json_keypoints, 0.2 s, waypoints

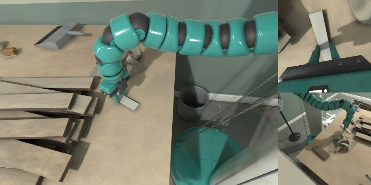R 380 363 835, 0 0 -100, 35 -94 0, 31. Camera 15 465 1318, 55 -29 -79, -56 -82 -9
{"arm": {"points": [380.5, 363.3, 955.3, 371.6, 386.8, 835.3, 389.2, 339.1, 835.4]}}

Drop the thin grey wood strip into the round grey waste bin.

{"arm": {"points": [378.9, 354.3, 969.8, 376.4, 375.3, 850.6, 387.4, 345.7, 849.3]}}
